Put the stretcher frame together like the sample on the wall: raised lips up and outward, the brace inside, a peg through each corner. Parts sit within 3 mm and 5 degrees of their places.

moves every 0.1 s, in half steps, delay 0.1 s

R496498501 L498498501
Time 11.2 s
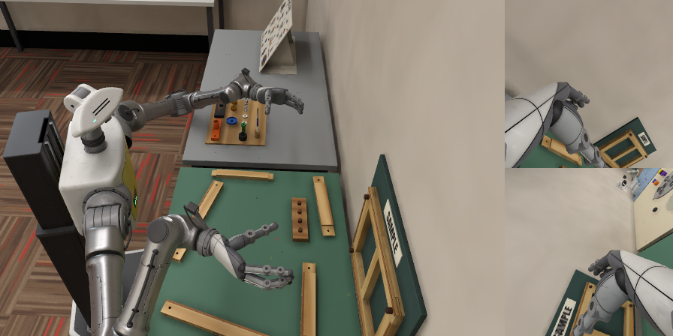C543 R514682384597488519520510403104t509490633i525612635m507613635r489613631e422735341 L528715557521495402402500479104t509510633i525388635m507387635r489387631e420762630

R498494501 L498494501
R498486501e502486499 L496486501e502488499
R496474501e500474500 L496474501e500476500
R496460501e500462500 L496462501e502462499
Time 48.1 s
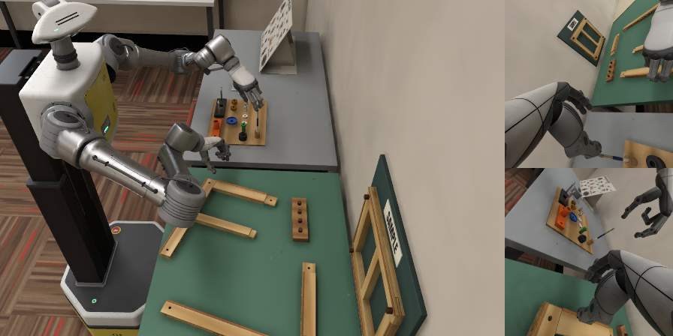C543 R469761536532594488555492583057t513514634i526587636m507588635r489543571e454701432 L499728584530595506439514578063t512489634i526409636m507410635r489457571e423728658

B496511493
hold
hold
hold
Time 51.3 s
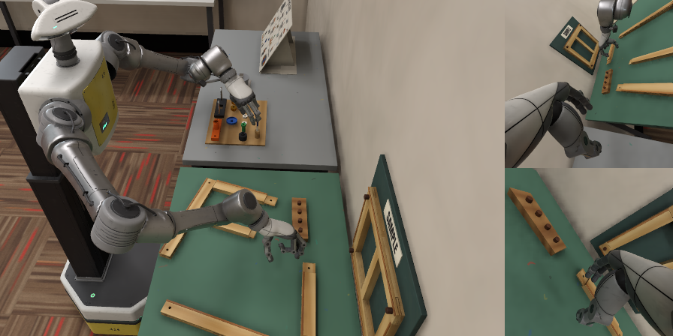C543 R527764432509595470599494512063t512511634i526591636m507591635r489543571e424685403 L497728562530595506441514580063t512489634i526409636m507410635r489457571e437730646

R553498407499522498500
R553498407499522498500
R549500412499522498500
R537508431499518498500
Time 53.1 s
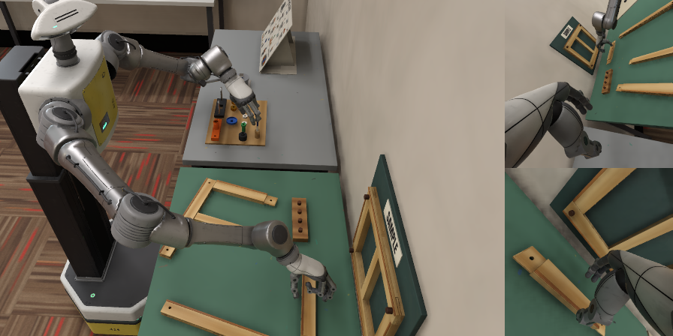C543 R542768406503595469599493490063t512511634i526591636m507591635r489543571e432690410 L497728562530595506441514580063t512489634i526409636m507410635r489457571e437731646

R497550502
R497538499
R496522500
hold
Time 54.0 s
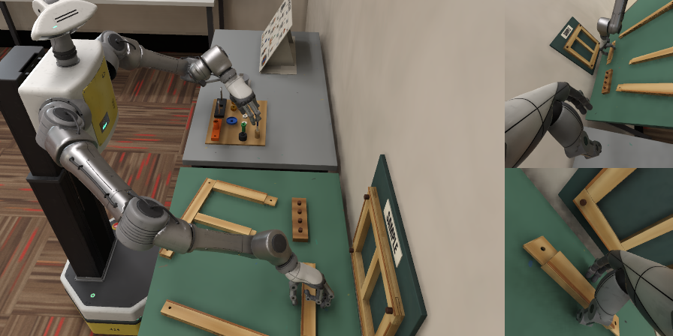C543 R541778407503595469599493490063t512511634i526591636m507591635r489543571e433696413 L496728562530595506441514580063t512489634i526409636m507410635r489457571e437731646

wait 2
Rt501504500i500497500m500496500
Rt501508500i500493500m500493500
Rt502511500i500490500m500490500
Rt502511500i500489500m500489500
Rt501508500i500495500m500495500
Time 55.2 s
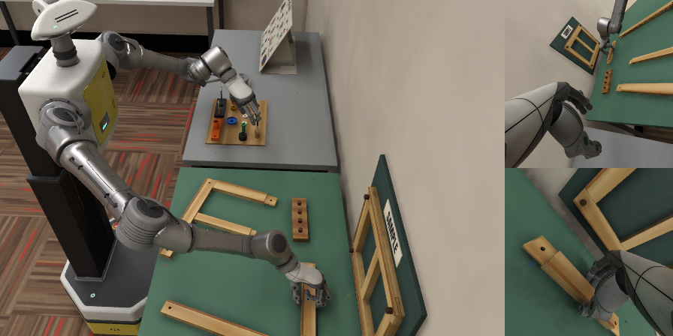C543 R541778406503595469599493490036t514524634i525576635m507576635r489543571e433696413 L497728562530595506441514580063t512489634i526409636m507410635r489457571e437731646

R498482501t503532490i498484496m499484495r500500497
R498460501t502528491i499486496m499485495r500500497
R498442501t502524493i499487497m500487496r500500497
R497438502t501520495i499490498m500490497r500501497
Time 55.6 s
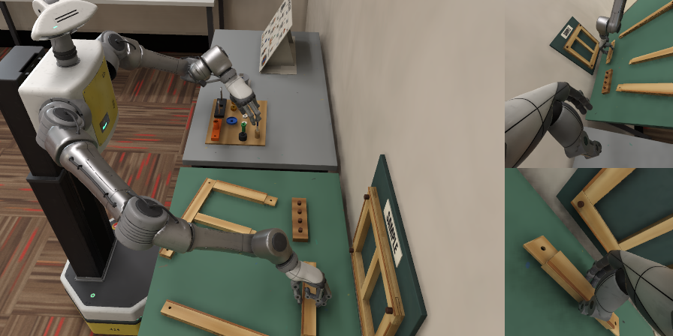C543 R542774406503595469599493490034t514525634i525575635m506576635r489543566e432694412 L497728562530595506441514580063t512489634i526409636m507410635r489457571e437731646

R497452502t501516496i499492498m500491497r500501497
R497474502t500514497i499493499m499493498r500501497
R497492502t500512498i499494499r500501497
Rt500511498m500494498
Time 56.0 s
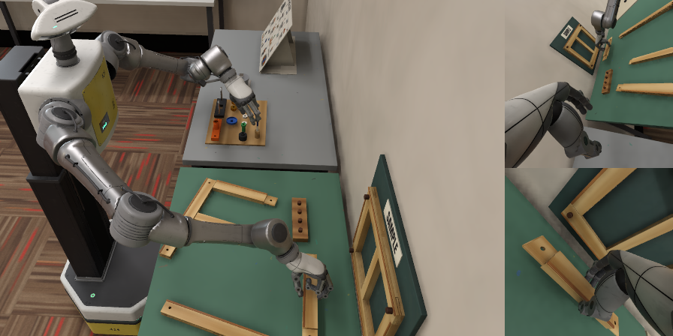C543 R541765406504595469599493491035t514525634i526576635m507576635r489544563e431688410 L496728562530595506441514580063t512489634i526409636m507410635r489457571e437731646

Rt500512498m500494498r500501499
Rt500513497i500495499r500502499
Rt500513497e499532503
Rt500513497e494554502
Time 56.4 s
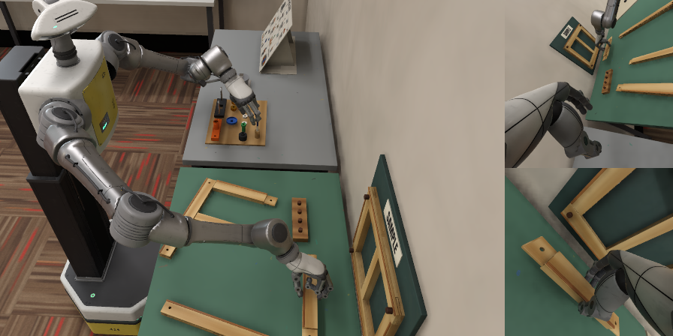C543 R541765406503595469599493490036t514524634i526576635m507576635r489546560e431688410 L497728562530595506441514580063t512489634i526409636m507410635r489457571e437731646

Rt500514497i499494499e490564504
Rt500515497m500493498e494562509
R498498504t500515497i499493499e494564513
Rt500515497e496562517
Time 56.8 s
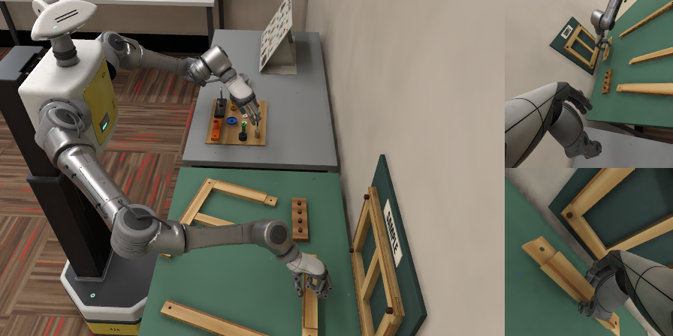C543 R541765406503595469599494490036t514524634i526576636m507576635r489547560e428699409 L497728562530595506441514580063t512489634i526409636m507410635r489457571e437731646

Rt500514497m499493498e500564522
R498496501t500513497i499494498e501564528
Rt500512497e502564532
Rt500512498m500494498e504560536
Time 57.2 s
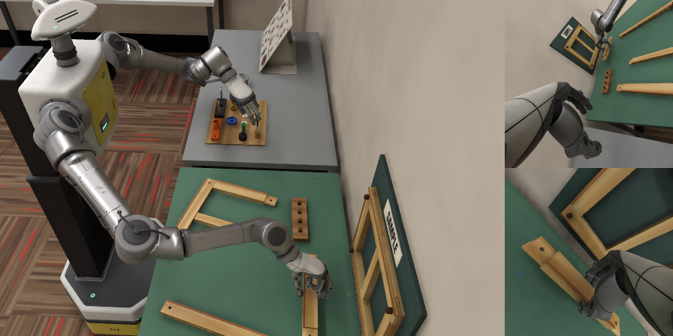C543 R541765406503595469599494491036t514524634i526576635m507576635r489547560e426712412 L497728562530595506441514580063t512489634i526409636m507410635r489457571e437731646

Rt500515497m500493498e507558541
Rt501519495i499492498m500491497e508542535
Rt501520495
R498498501t500519495
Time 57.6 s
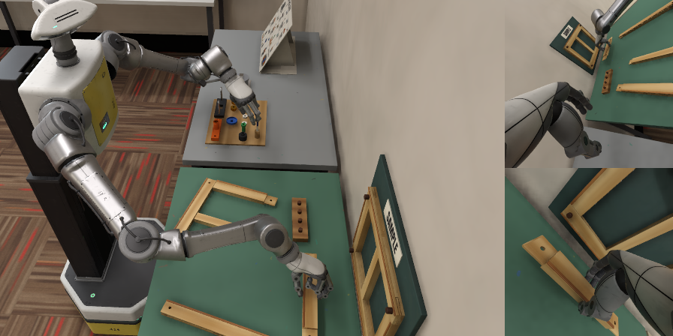C543 R541765406503595469599493490035t514525634i525575635m507576635r489547560e426723419 L497728562530595506441514580063t512489634i526409636m507410635r489457571e437730646

Rt500518496
Rt500518496
R495496503t500518496
R480496510498490501500t500517496
R459496517498480501500t500517496i500492499
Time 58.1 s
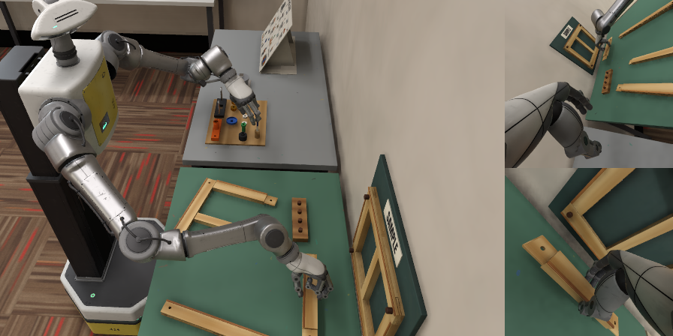C543 R541766406503595469599493490035t514524634i525575635m507576635r489547560e426723419 L497728562530595506441514580063t512489634i526409636m507410635r489457571e437731646

R440496524500470500500t500517496
R426498528502464499500t500517496
R421498532502460499500t500516497m499492498
R422498533501460502500t500515497i499493499
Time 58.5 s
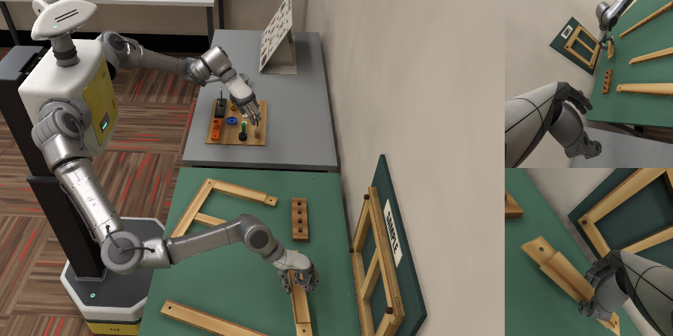C543 R531766411509595469599493509035t514524634i526575636m507576635r489547560e414725409 L496728562530595506441514580063t512489634i526409636m507410635r489457571e437731646

R423498532501460502500t499514497i499494499m499493498
R423498532501460502500t499513498i499495499
R421498532501458502500t499512498m500494498
R421498532502458503500t499511498i499496499m500495498
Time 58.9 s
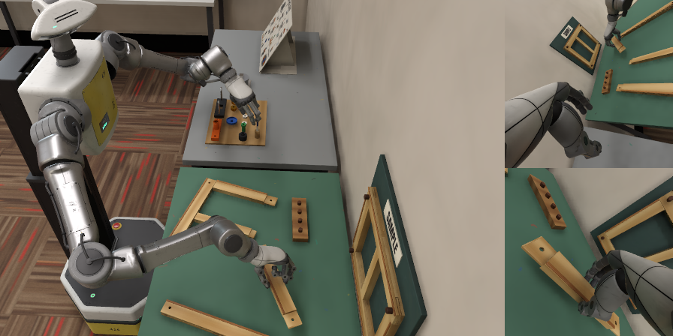C543 R516766417518594473593493537036t514524634i526575636m507576636r489547560e398722399 L497728562530595506441514580063t512489634i526409636m507410635r489457571e437731646

R421500532502460503500t499510498
R422500533502460503500t499509498
R422498533503460501500t499510498i500496499m500495499
R423498532503460501500t499512498
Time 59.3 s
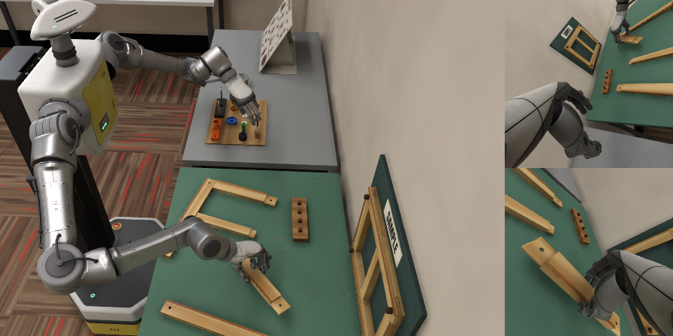C543 R500766423524595479578494562036t514524634i525576636m507576635r489547560e386713391 L496728562530595506441514580063t512489634i526409636m507410635r489457571e437731646

R422498530501460502500t499514497i500495499m500494498
R422498530501458502500t499514497
R423502532502458503500t499513497
R425506531502460503500t499512497
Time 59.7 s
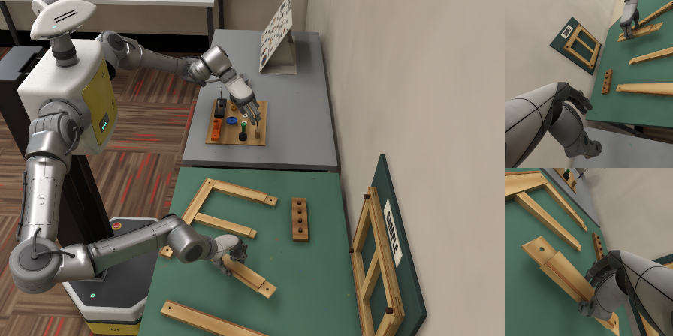C543 R483766431530595488554494584036t514524634i526576636m507576635r489547560e375697385 L496728562530595506441514580063t512489634i526409636m507410635r489457571e437731646

R434522527501466502500t499512497
R449540521501474502500t499513497i499494499
R471548514501484502500t499515497i499493499m499493498
R487546506t500516497m499492498
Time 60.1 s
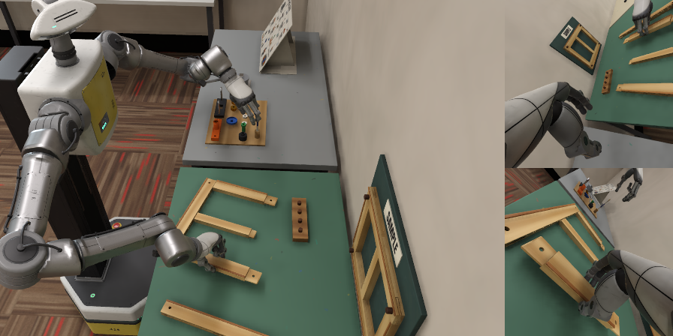C543 R472771435531595494536494593036t514524634i526576636m507576635r489547560e373694384 L496728562530595506441514580063t512489634i526409636m507410635r489457571e437731646

R495528503t499516497
R497508502t499514497
Rt499513497i499494498m500493498
Rt499512497m500494498
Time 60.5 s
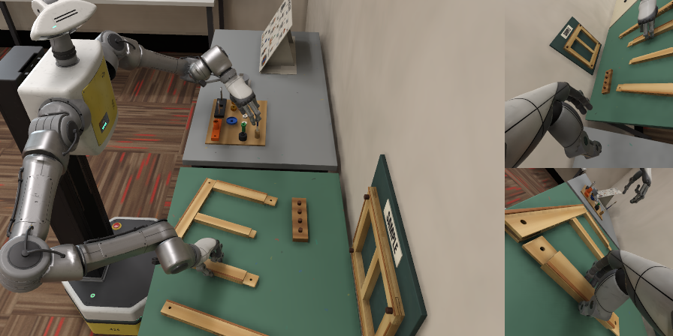C543 R470777436531595495534494594035t514524634i526576636m507576636r489547560e373698385 L497728562530595506441514580063t512489634i526409636m507410635r489457571e437731646

Rt499511498i499495499
R493500504t499514497i499494499m500493498
R485500510t499518496i499492498m500491497
R479500511t499518496
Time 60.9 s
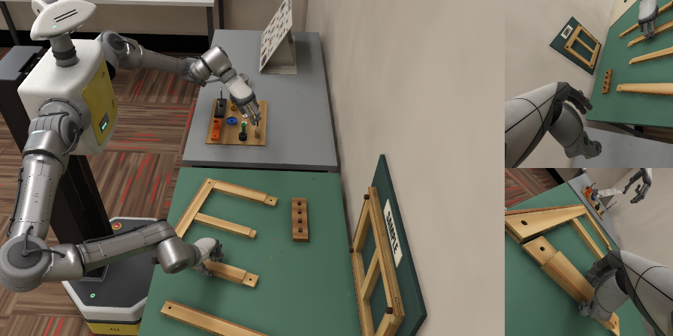C543 R470778436531595495534494594036t514524634i525576635m507576635r489547560e373698385 L497728562530595506441514580063t512489634i526409636m507410635r489457571e437731646

R474500512t499518496
R471500511t499518496
R468500513t499519496
R466500514t499519496
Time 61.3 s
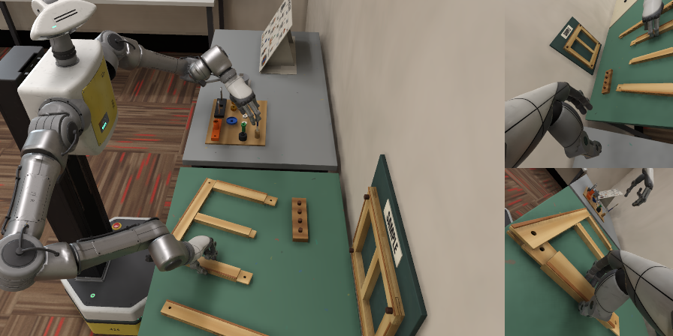C543 R465778438531595495534494594035t514524634i526575635m507576635r489547560e370696384 L496728562530595506441514580063t512489634i526409636m507410635r489457571e437731646

R466500514t499519496
R476500511t499518496
Rt499517496
Rt499516496m499492498
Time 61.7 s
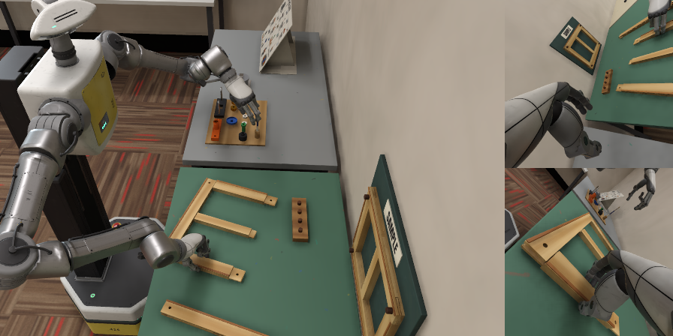C543 R460778440531595495534494594035t514524634i526575635m507576635r489547560e367693384 L496728562530595506441514580063t512489634i526409636m507410635r489457571e437731646

Rt499516496i500493499
Rt499513497i500494499m500494498
Rt500505499i500498499m500497499
R498498501t500499500i499500500m501500500
Ri499501500m500501500
R498494501
R498472501t500499500i500501500m500501500
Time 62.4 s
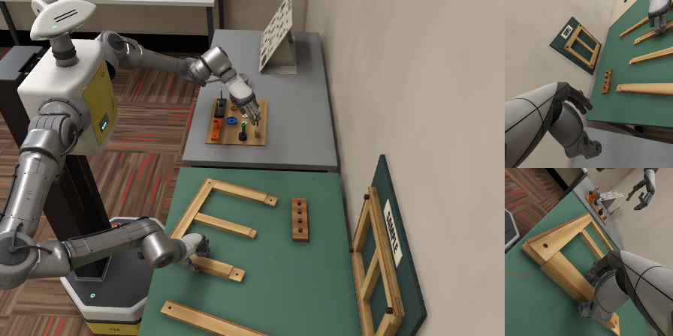C543 R460778440531595495534494594039t514522634i525577635m508577635r489547560e367693384 L497728562530595506441514580063t512489634i526409636m507410635r489457571e437731646

R499446498t500498500i500503500m500503500
R507436477t499494500i500507500m500507500r500499503
R518442446t499492500i500510500m500509500r500499505
R528464421t498490500i500510500m499510500r500499506
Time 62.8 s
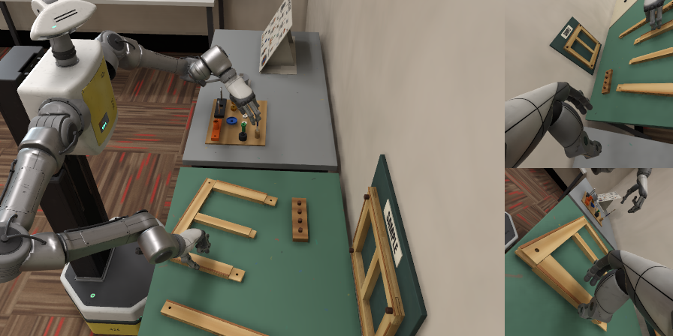C543 R462767435531595495534494594051t513517634i525584635m507584636r489546563e367681383 L496728562530595506441514580063t512489634i526409636m507410635r489457571e437731646

R532482409t499494500r500499506
R533494403r500499505
R532496401r500498504
R530498402r500498503
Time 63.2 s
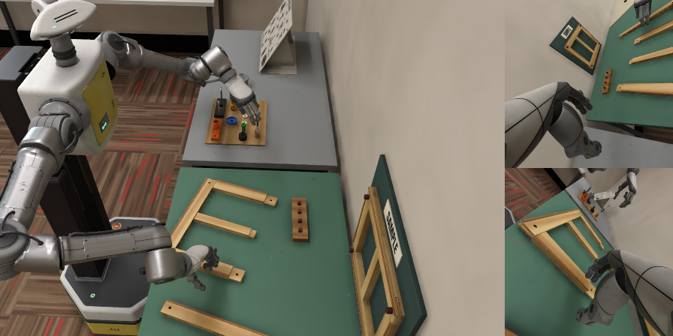C543 R468765417531595496534493594063t512511634i525590635m507590635r489545569e367682383 L497728562530595506441514580063t512489634i526409636m507410635r489457571e437731646

R530496402
R530496402e531538504
R532498404497500499500
R526506425
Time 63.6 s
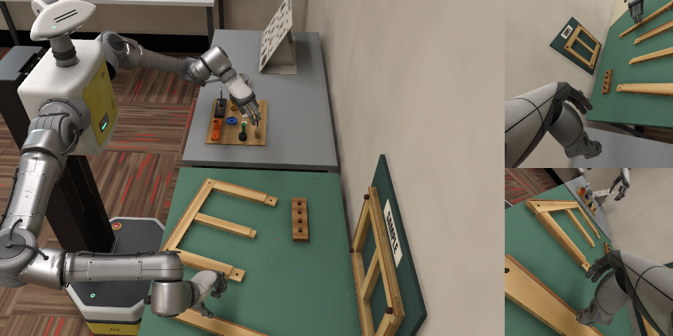C543 R475764397531595496533493594063t512511634i525590635m506590635r489543571e371690384 L496728562530595506441514580063t512489634i526409636m507410635r489457571e437731646

R516516450
R507514477
R501504494
hold
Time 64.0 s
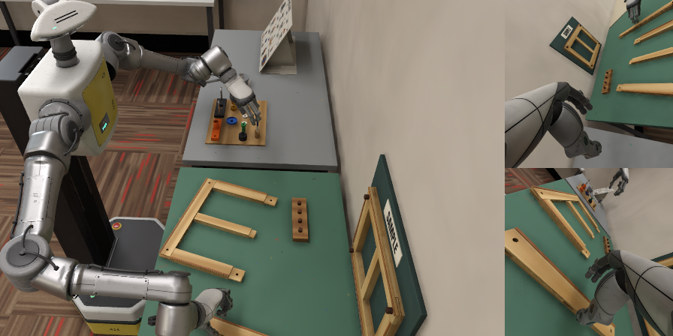C543 R478767387531595496533493594063t512511634i525590635m506590635r489543571e376697385 L497728562530595506441514580063t512489634i526409636m507410635r489457571e437731646

hold
R497514502
R497530502
R497536502
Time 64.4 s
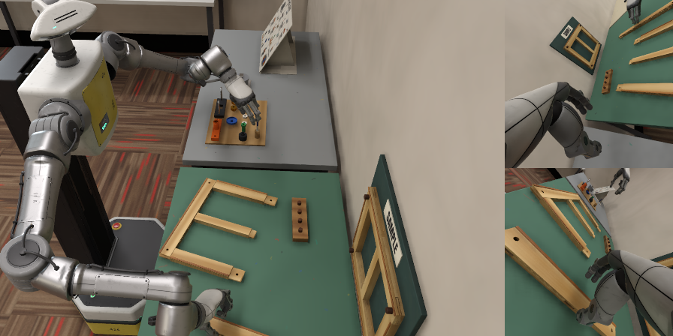C543 R478769388531595495533494594063t512511634i525590635m506590635r489543571e376697385 L496728562530595506441514579063t512489634i526409636m507410635r489457571e437731646

R497532502
R497528502
R498524504
R498514504
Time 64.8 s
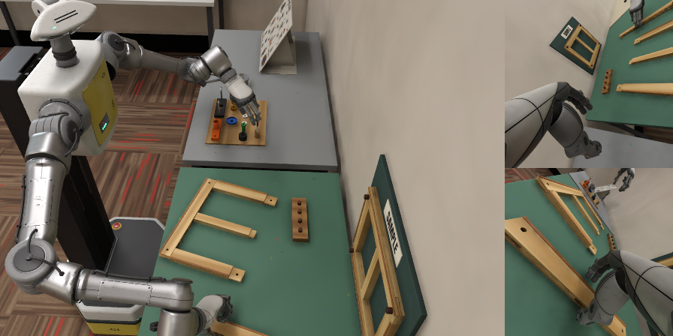C543 R478776388531595495533494594063t512511634i525590635m506590635r489543571e377702386 L496728562530595506441514580063t512489634i526409636m507410635r489457571e437731646

hold
R498498501
hold
Rt500502500i500498500m500498500
Rt501505500i500495500m500495500
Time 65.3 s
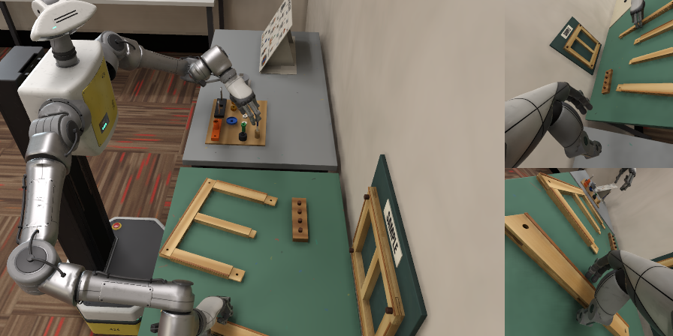C543 R478777388531595495533494594063t512511634i525590635m506590635r489543571e377704387 L496728562530595506441514580063t512489634i526409636m507410635r489457571e437731646

Rt501509500i500492500m500491500
Rt502511500i500490500m500490500
Rt502511500i500489500m500489500
Rt500503500i500495500m500495500
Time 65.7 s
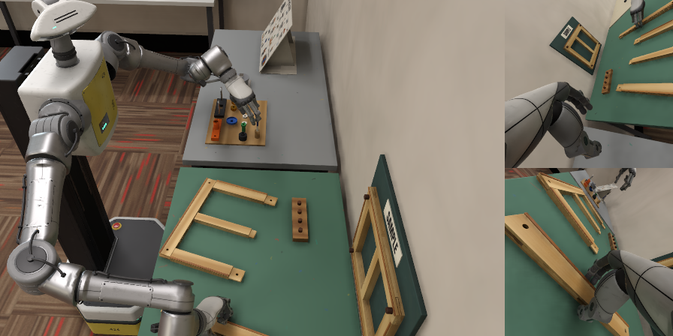C543 R478778388531595495533494594043t514521634i525580635m506580636r489543571e377704387 L496728562530595506441514580063t512489634i526409636m507410635r489457571e437731646

Rt500498500i500496500m500496500
Rt501512498i499494499m500494498r500501499
Rt502527493i499488497m500488496r500500497
Rt503535489i499485496m500486494r500500497
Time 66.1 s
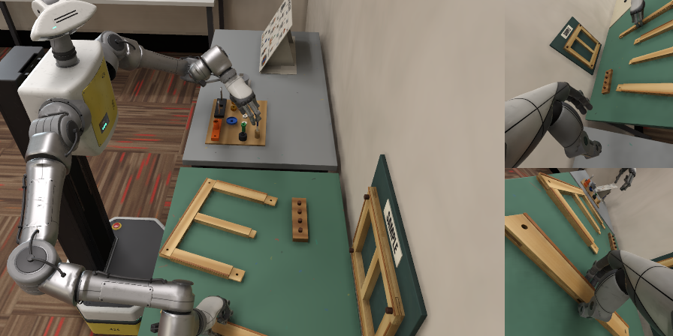C543 R478777388531595495533494594037t514522634i525575636m506576636r489543571e377704387 L496728562530595506441514580063t512489634i526409636m507410635r489457571e437731646

R497492502t502529491i499487496m500487495r500500497
R497472502t502527492i498486496m499486495r500500497
R498450501t502523494i498488497m499488496r500500497e498464494
R498438501t501520495i499490498m499489497r500501497e500460493
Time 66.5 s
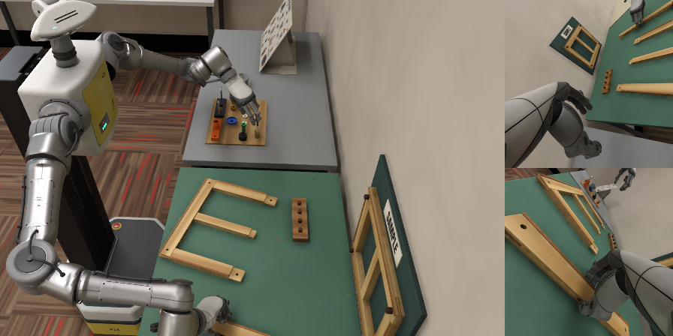C543 R478775387531595495534494594034t514525634i525575635m507575635r489543566e376700386 L497728562530595506441514580063t512489634i526409636m507410635r489457571e437731646

R498440504t501517496i499492498m500491497r500501497
R498464504t501514497i499493499m500492498r500501497
R498484501t501512498i499494499m500493498r500501497
Rt501511498
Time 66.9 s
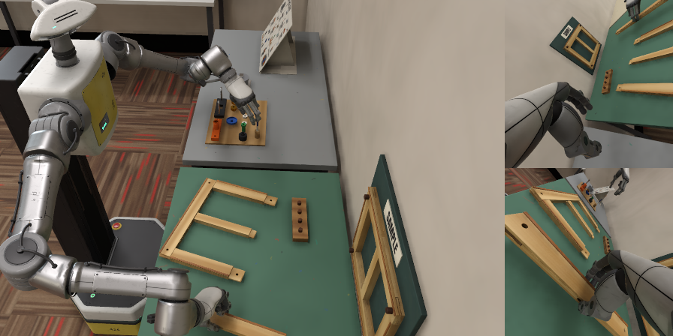C543 R478766388531595495533494594035t514524634i525575635m507576635r489545563e375695385 L496728562530595506441514580063t512489634i526409636m507410635r489457571e437731646

Rt501511498m499494498r500501498
R499496506500502500500t501511498i500495499r500501499
R506496520500510500500t501511498r500501499
R515498538498520501500t501511498
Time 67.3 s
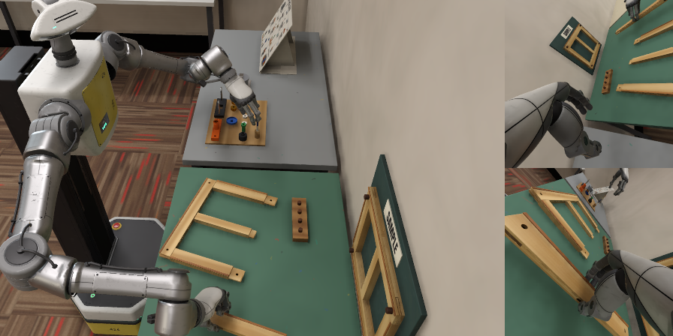C543 R478765388531595495534494594036t514524634i525575636m506576635r489546560e376695385 L497728562530595506441514580063t512489634i526409636m507410635r489457571e437731646

R522498553498530501500
R527496561499536498500t501512498
R527496566499540498500
R530496569499540498500
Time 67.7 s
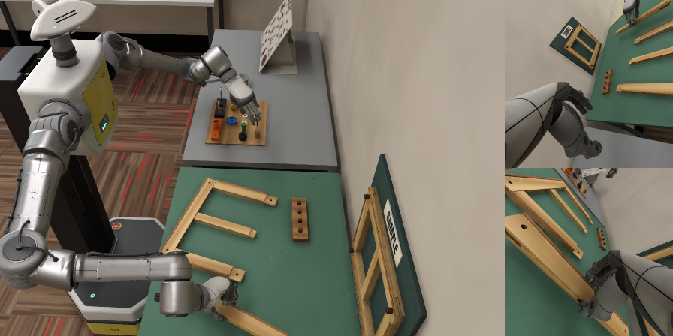C543 R483766396528595489551495586036t514524634i526575636m506576635r489546560e375691384 L497728562530595506441514580063t512489634i526409636m507410635r489457571e437731646

R531496571501538497500t501511498
R531496571501538497500
R529498572501538497500
R531496571501540497500
